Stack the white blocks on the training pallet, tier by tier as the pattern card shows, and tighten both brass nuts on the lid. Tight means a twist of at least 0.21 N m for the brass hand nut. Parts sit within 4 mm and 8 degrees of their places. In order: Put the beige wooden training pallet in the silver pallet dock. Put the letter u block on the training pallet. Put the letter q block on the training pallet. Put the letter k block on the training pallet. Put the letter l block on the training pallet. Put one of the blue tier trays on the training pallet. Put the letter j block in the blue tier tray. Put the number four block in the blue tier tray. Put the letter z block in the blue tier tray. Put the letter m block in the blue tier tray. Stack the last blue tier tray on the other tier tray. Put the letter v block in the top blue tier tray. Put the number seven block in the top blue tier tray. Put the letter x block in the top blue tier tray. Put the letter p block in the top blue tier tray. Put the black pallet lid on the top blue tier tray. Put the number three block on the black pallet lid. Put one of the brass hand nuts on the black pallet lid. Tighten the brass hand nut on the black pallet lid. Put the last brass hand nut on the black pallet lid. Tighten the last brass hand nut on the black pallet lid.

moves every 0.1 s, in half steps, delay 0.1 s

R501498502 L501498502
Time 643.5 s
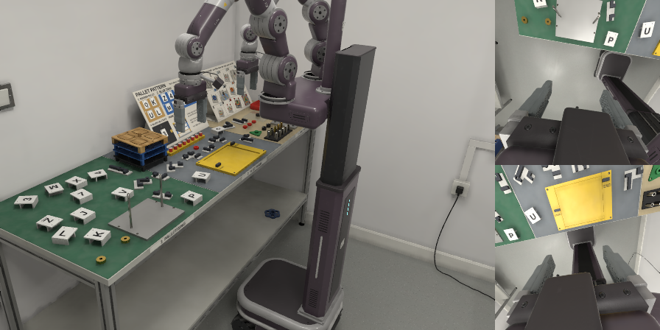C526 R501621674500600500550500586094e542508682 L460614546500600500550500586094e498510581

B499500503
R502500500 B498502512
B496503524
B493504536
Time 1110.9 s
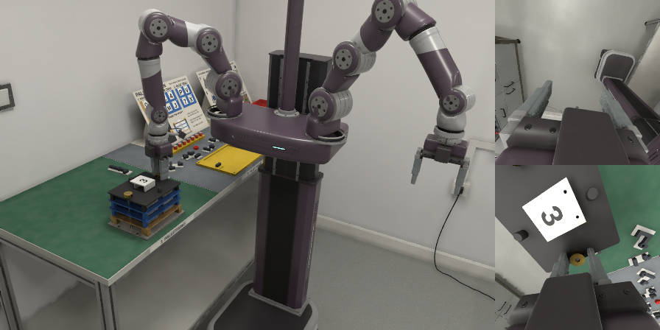C526 R427674578500600499423500564038e430546579 L625629491500600500412500548094e590524528

R500498500500398502500e510500502
R500498502500398502500
R500500502500398500500e512500503
R500498502500398500500
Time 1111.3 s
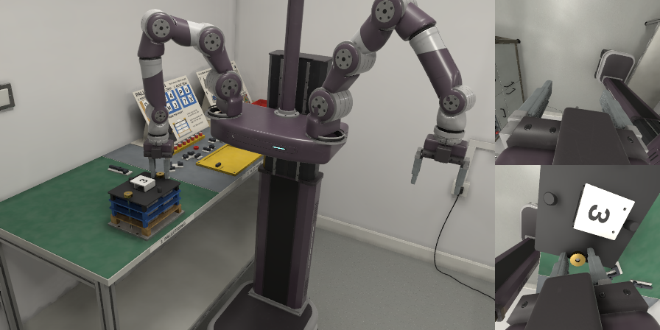C526 R427674578500600499400500493038e432547580 L625629491500600500412500548094e590524528

R498498500500398502500
R500498500500398502500
R500498500502398500500
R500498502502398500500
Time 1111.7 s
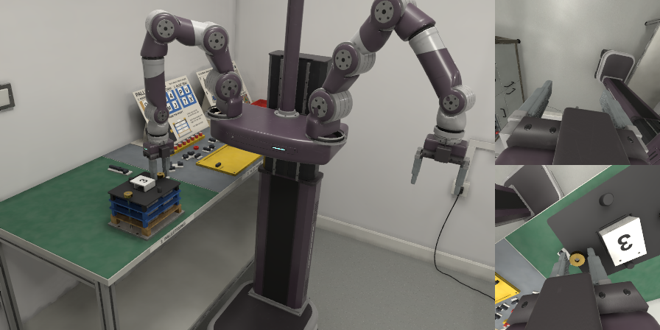C526 R427674578500600499434499425038e435547581 L625629491500600500412500548094e590525528

R500500502500398500500
R500500502500400500500
R500500502500400500500
R500498502500400500500
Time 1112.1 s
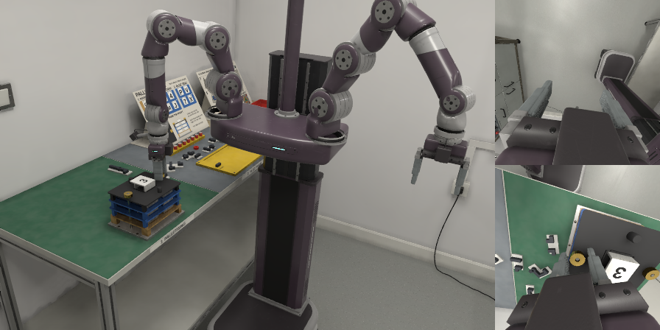C526 R427674578500600500514500401038e435547581 L625629491500600500412500548094e590525528

R500498500500398500500
R500500500500400500500
R500500500498412500500
R500500502498426500500
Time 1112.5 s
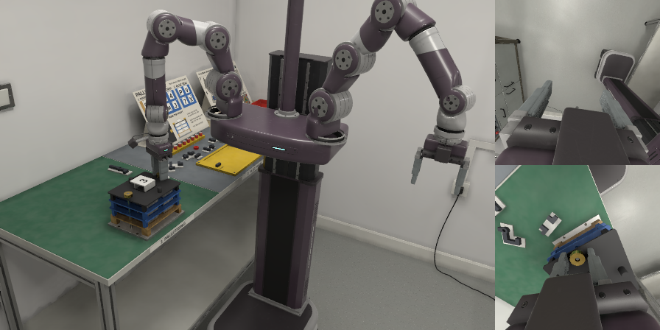C526 R428674577500600500572500431038e436547581 L625629491500600500412500548094e590525528

R500500502500446500500
R500500502500464500500
R500500502500482500500
hold
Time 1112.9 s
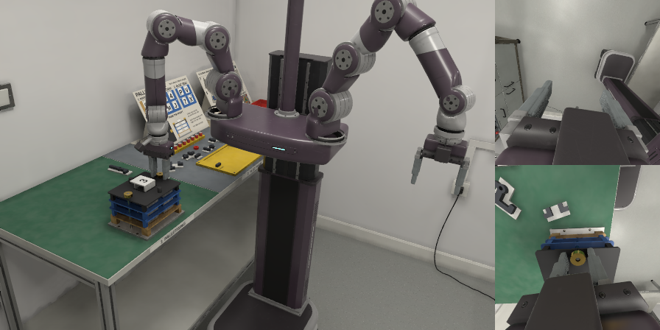C526 R427674578500600500595500468038e435547581 L625629491500600500412500548094e590525528

R500498500
hold
hold
hold
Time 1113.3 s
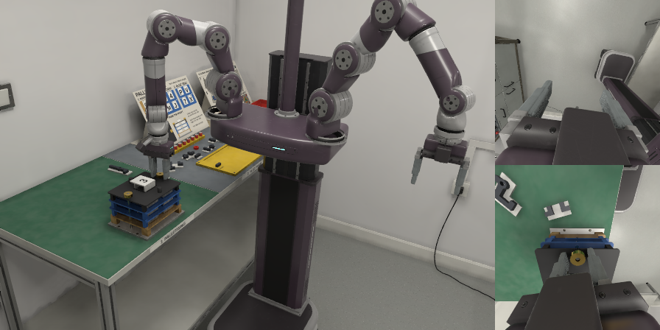C526 R428674577500600500595500470038e435547581 L625629491500600500412500548094e590525528

R500500502
R500500502500500500462
R500500502
hold
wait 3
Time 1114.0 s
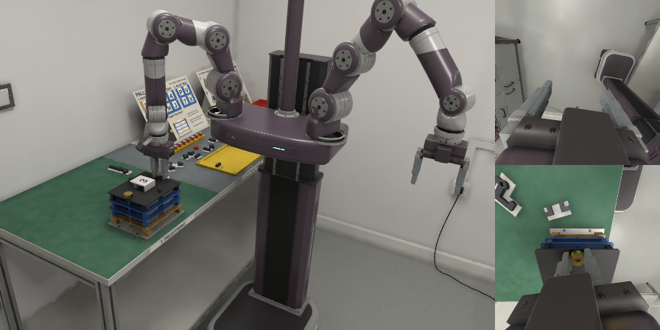C526 R428674578500600500595500470027e435547581 L625629491500600500412500548094e590525528

R500500502500512500500
R500500502500528500500
R500500502500546500500
R500500502500562500500
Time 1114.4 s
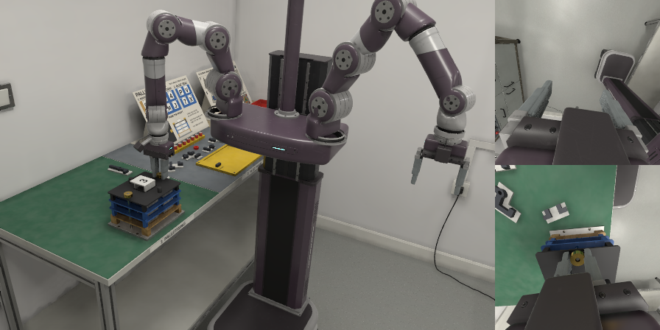C526 R428674578500600500590500457027e435547581 L625629491500600500412500548094e590525528

R500500502500578500500
R500500502500590500500
R500500502500594500500
R500500502500594500500
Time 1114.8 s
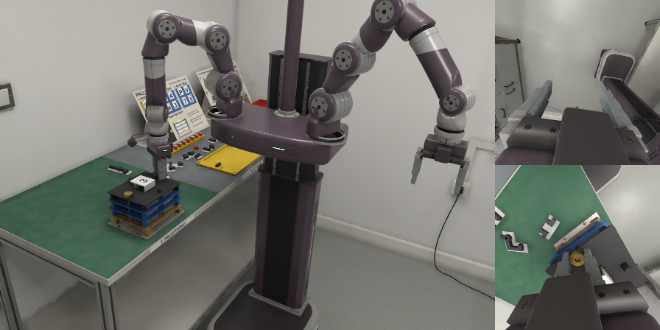C526 R427674578500600500541500409027e436547582 L625629491500600500412500548094e590525528

R500500502500596500500
R500500502500596500500
R500500500500596500500
R500500500500594500500
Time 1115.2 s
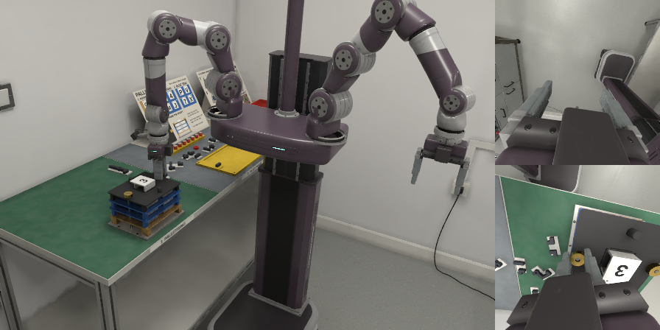C526 R427674578500600500480500402027e436547582 L625629491500600500412500548094e590525528

R500500500498596500500
R500500500498596500500
R500500502500594498500
R500500502500594498500
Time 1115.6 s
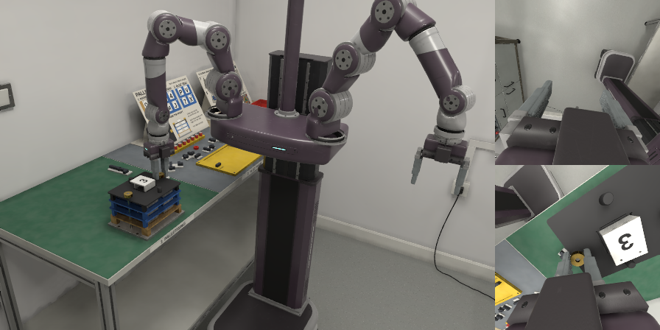C526 R427674578499600500420499440025e436547582 L625629491500600500412500548094e590525528

R500500502500596500500e479498493 Le500498500
R500500502500596500500e476498490
R500500502500596500500e477498492 Le503496497
R500500502498596500500
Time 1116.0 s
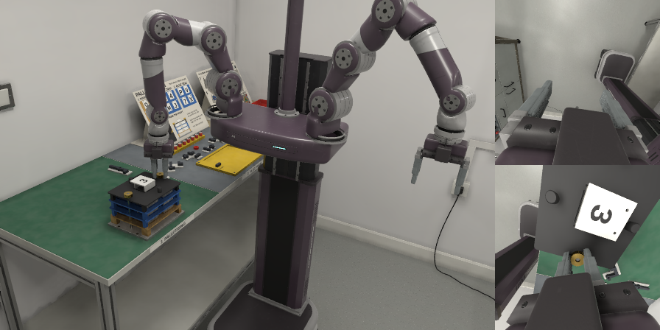C526 R427674578500600500401500517025e432547580 L625629490500600500412500548094e590524528

R500498502498596500500
R500498502500594500500
R500498502500594498500e489500495 Le500502500
R500498502499596498500
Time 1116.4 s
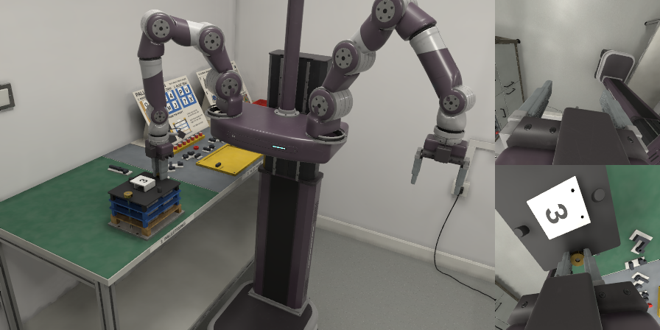C526 R428674578499600500430500571025e431547580 L625629491500600500412500548094e590524528

R500498502498598500500
R500498502500598500500
R500498502500596500500
R500498502500596500500
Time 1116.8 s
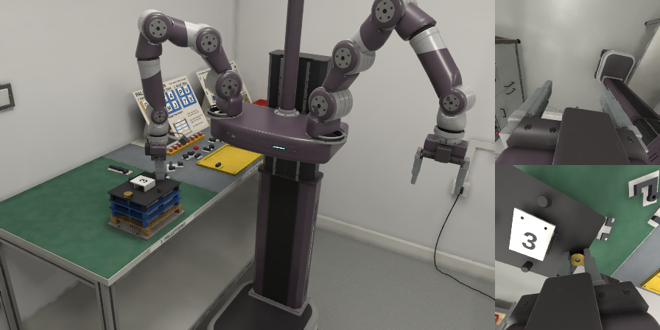C526 R428674578500600500495500600025e429547579 L625629490500600500412500548094e590524528

R500498502500596500500
R500498502500596500500
R500498502500598500500
R500498502500598500500
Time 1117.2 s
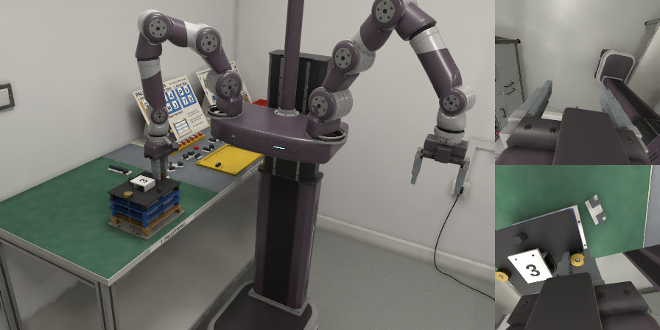C526 R428674578500600500562500579025e429547579 L625629490500600500412500548094e590524528

R500498502498596500500e492498498 Le500502500
R500498502498596500500
R500498502500596500500
R500498502500594500500
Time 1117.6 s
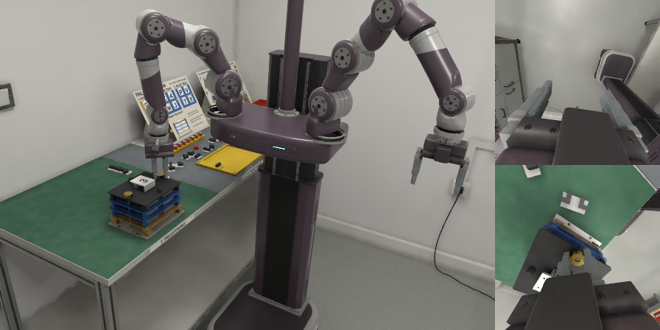C526 R428674578500600499598500518025e428547579 L625629491500600500412500548094e590525528

R500498502500584500500
R500498502500572500500
R500498502500554500500
R500498502500534500500
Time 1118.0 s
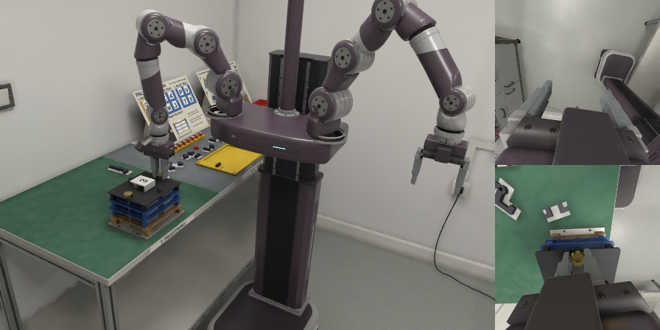C526 R428674578499600500590500457025e428547578 L625629490500600500412500548094e590524528

R500498502500518500500
hold
hold
hold
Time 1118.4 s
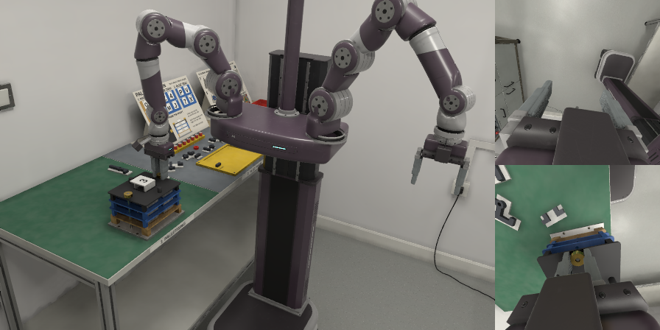C526 R428674578499600500586500450025e428547578 L625629490500600500412500548094e590524528

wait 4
R500496502500500500515
R500496502500500500513
hold
hold
R500500502500492500500
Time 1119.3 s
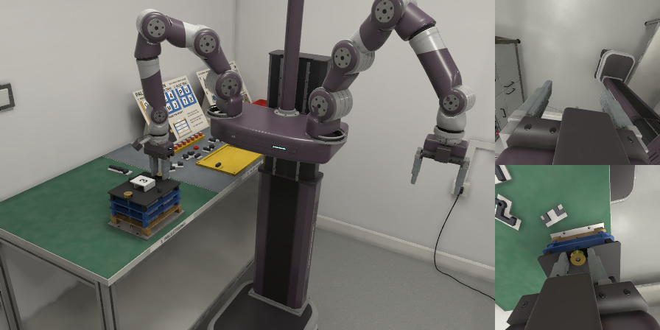C526 R428673578499600500586500450038e428546578 L625629491500600500412500548094e590524528

R500500502500480500500
R500500500500462500500
R500500500500442500500
R500498502500422500500
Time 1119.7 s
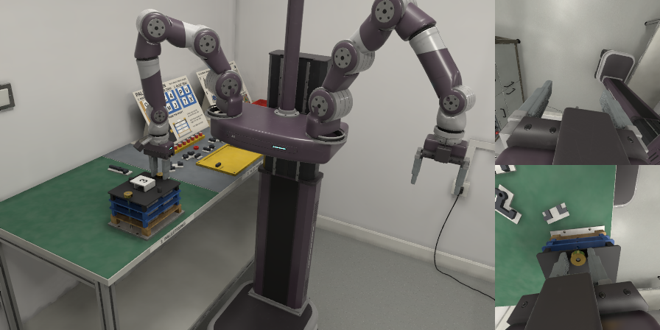C526 R427674578499600500593501463038e428547578 L625629491500600500412500548094e590524528

R500498502500406500500
R500500502500396500500
R500500502500392500500
R501498502500392500500
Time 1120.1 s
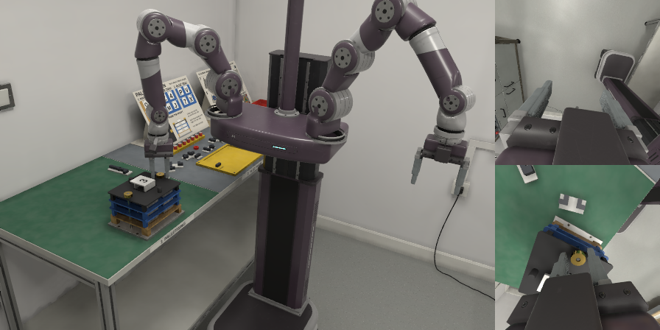C526 R427674578499600500596501529038e429547579 L625629491500600500412500548094e590524528

R500498502500394500500
R500500502500394500500
R500500502500394500500
R500498500500394500500e504500499
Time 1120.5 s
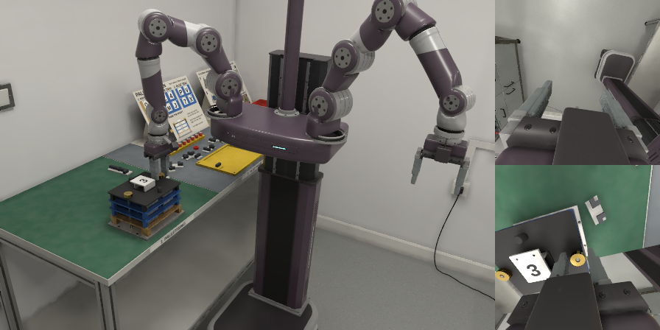C526 R427674578500600499546501589038e429547579 L625629491500600500412500548094e590524528

R500498500502392500500
R500500502500392500500
R500500502500394500500e502500500
R500500502500394502500
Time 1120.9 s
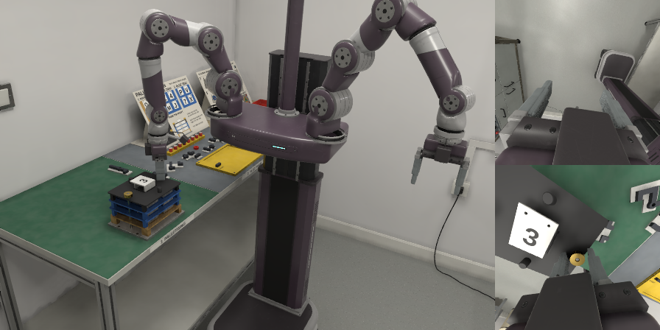C526 R427674578500600500468501595038e431547580 L625629491500600500412500548094e590524528

R500498500500394502500
R500498500500392500500e508500502
R500498500502392500500e508500502
R500500502502394500500
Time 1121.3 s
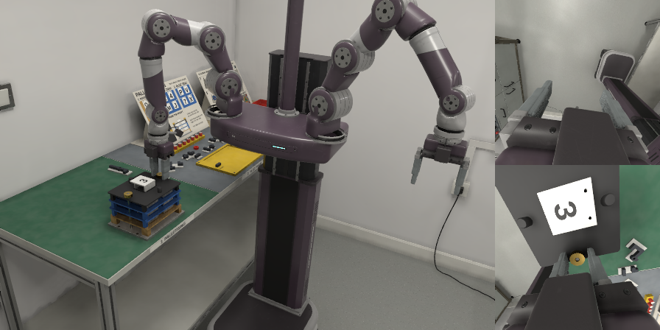C526 R427674578500600499410500543038e432547580 L625629491500600500412500548094e590524528

R500500500500394500500
R500498500500392500500
R500498502500392500500
R500498502500394502500
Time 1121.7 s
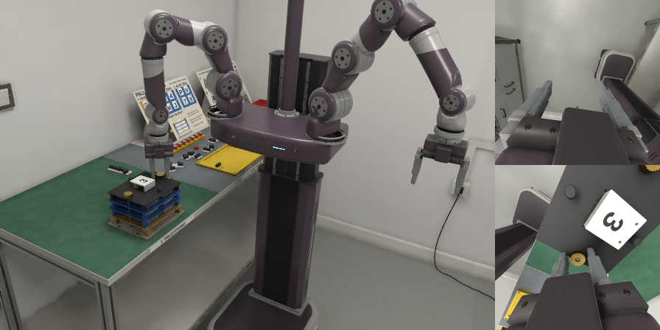C526 R427674578500600500406500465038e434547581 L625629491500600500412500548094e590525528

R498498501500394502500
R500500502500402500500
R500500502500414500500
R500500500500434500500
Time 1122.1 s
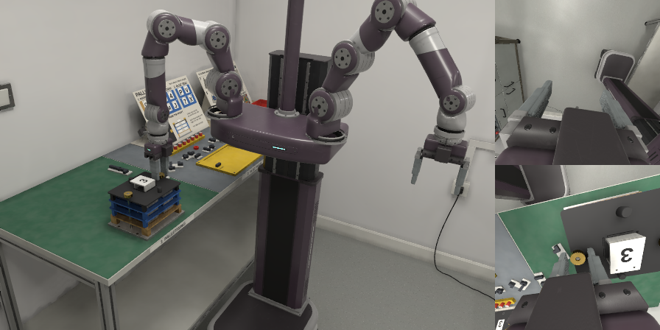C526 R427674578500600499458500409038e435547582 L625629491500600500412500548094e590525528

R500498500500454500500
R500498502500472500500
hold
hold
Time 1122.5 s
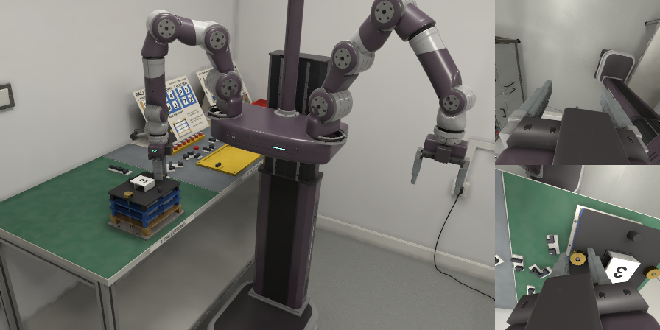C526 R427674578500600500497500400038e435547582 L625629491500600500412500548094e590525528

hold
R500500500
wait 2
R500498500500500500462
hold
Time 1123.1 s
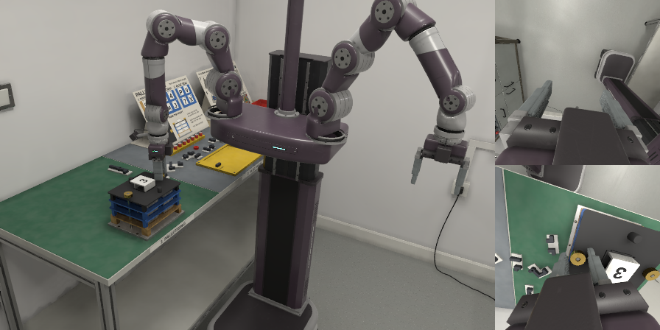C526 R427674578500600500496500400038e435547582 L625629491500600500412500548094e590525528

hold
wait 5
R502500500
hold
hold
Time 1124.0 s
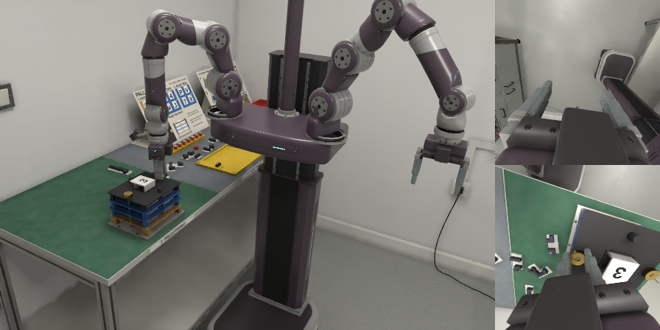C526 R427674578500600500496500400027e435547581 L625629491500600500412500548094e590525528

hold
R502502500500512500500
R502500500500526500500
R502500500500546500500
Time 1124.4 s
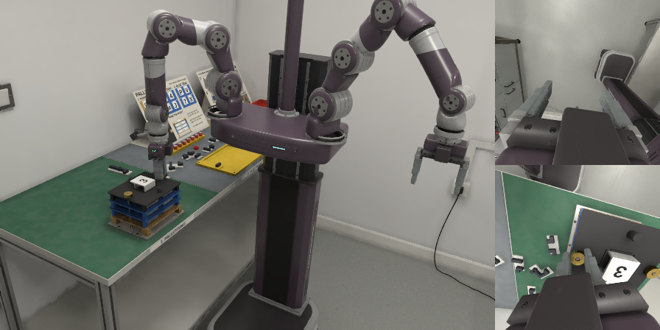C526 R427674578500600500490500400027e436547582 L625629491500600500412500548094e590525528

R502500500500564500500
R502500499500582500500
R500502498498594500500
R500502498498600500500
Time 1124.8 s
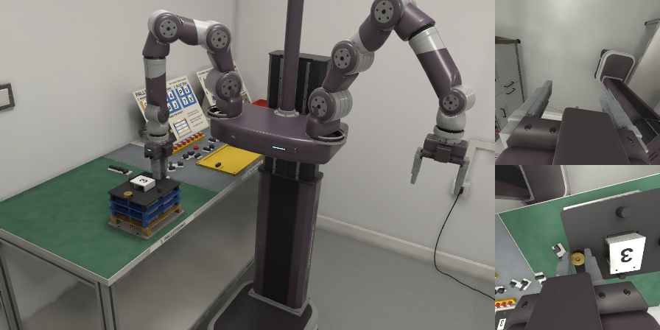C526 R427674578499600500443500418027e436547582 L625629491500600500412500548094e590525528

R500500498498600500500
R500500498500600500500
R500500498500600498500e482500491 Le498500500
R500500498498600500500
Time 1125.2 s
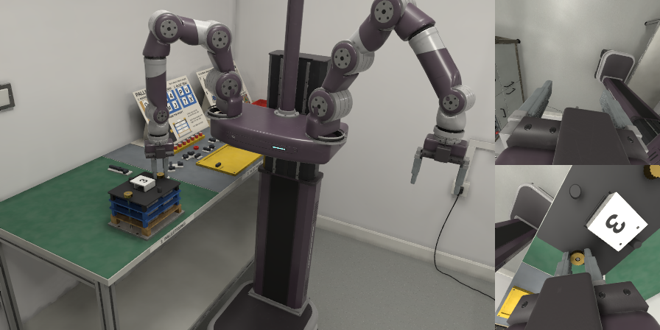C526 R427674578500600500402500478027e437547582 L625629491500600500412500548094e590525528

R500502500498602500500e470498488 Le498500500
R500502500500602500500
R500502500500600500500e485502494 Le500500502
R500502500498600500500
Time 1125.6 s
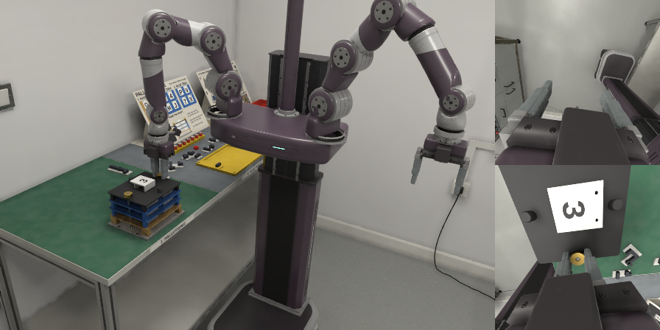C526 R428674578500600500414500550027e432547580 L625629491500600500412500548094e590525528

R500502500498600500500
R500502500500600500500
R500502498500600500500e491502496
R500502498498600500500
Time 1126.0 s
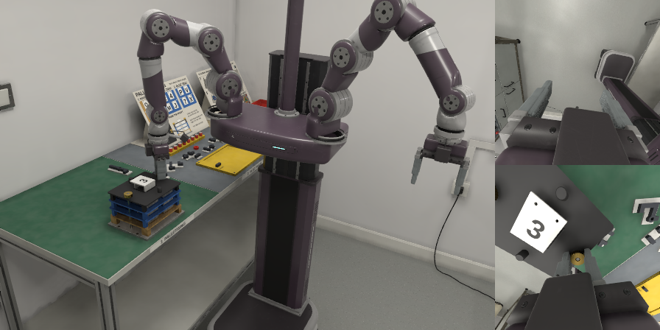C526 R428674578499600500479500598027e431547579 L625629491500600500412500548094e590525528

R500502500498600500500
R500502500498600500500
R500500500500600500500
R500500500499600498500
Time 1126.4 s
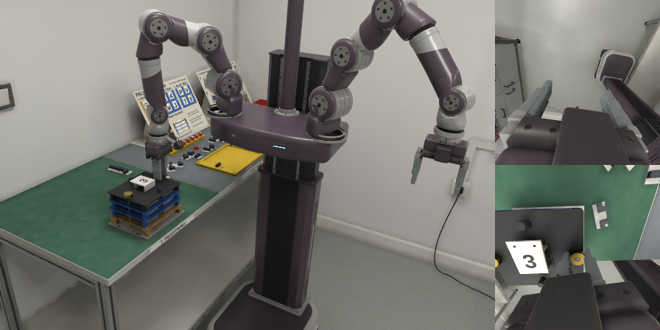C526 R428674578499600500551500586027e430547579 L625629491500600500412500548094e590524528

R500500500498600500500
R500500500500600500500
R500500500500600500500
R500500500500600500500
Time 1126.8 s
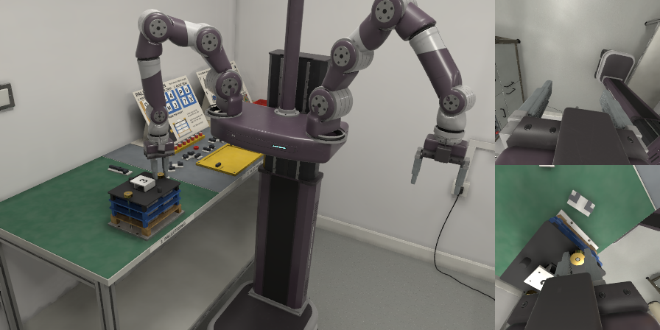C526 R428674578500600500593500538027e430547579 L625629491500600500412500548094e590524528

R500500500500598500500e493500496 Le500502500
R500500500500588500500
R500500500498574500500
R500500500498554500500
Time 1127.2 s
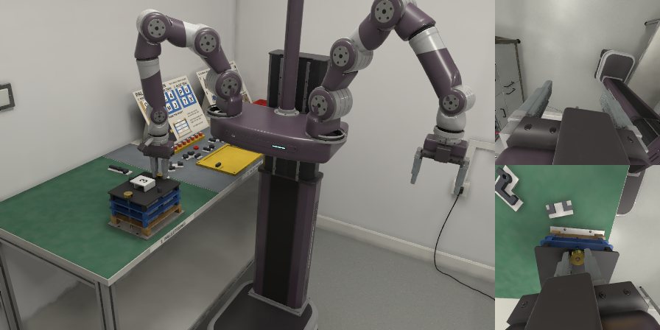C526 R428674578500600500596500471027e429547578 L625629491500600500412500548094e590525528

R500500500500536500500
R500500500500518500500
R500500500500506500500
hold
